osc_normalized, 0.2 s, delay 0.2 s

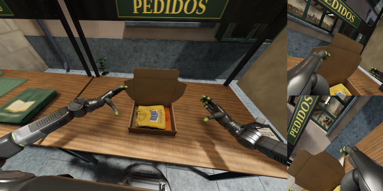R 427 -271 1040, 22 98 0, 98 -22 0, 96, tips 15 -36 107, 21 129 107, 4 130 108, -13 131 105, -30 125 84. L 409 157 1058, 1 -93 -36, -95 10 -28, 96, tips 15 36 106, 21 -130 107, 4 -130 108, -13 -131 104, -31 -125 84. Base. Camera 72 9 1462, 69 8 -72, 11 -99 0

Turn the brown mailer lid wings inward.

[0.042, 0.033, 0.009, -0.006, -0.002, -0.015, -1.00, 0.000, 0.000, 0.000, 0.000, 0.000, 0.000, 0.000, 0.000, 0.000, 0.000, 0.000, 0.000, 0.000, 0.000, 0.000, 0.023, 0.049, -0.004, -0.133, 0.069, 0.134, -1.00, 0.000, 0.000, 0.000, 0.000, 0.000, 0.000, 0.000, 0.000, 0.000, 0.000, 0.000, 0.000, 0.000, 0.000, 0.000, 0.000, 0.000, 0.000]
